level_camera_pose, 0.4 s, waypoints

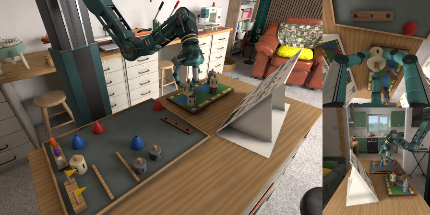R 104 318 636, 0 100 0, -31 0 95, 34, tips 0 -24 152, 22 13 152, -23 13 152. Base. Camera 470, -1 56 83, 100 2 0
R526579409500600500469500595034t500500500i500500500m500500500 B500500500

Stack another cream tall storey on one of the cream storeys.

R533583425500600500469500595020t500506498i491495497m508495497
